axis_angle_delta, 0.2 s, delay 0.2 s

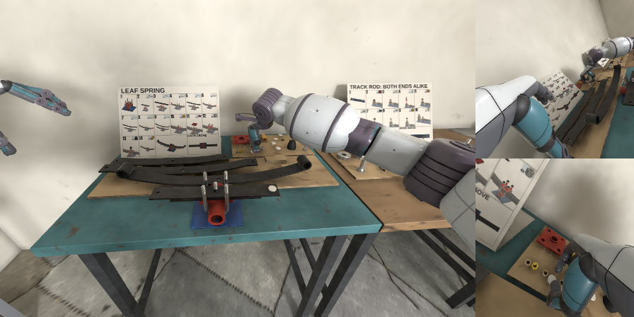R 969 -126 25, 0 0 -100, 100 1 0, 9, tips 24 37 133, 26 79 135, 9 54 93. L 735 468 233, 21 -40 -89, -70 57 -42, 119, tips 21 14 152, 30 -130 154, 6 -130 154. Base. Head -4 31. Camera 267 -6 405, 85 -6 -52, -7 -100 0

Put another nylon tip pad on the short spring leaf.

right position: 0.0 0.1 -1.0; thumb: 0.0 0.0 0.1; index: 0.0 0.0 0.0; middle: 0.0 0.0 -0.1
left position: 0.0 0.0 0.0
base: 0.0 0.0 0.0
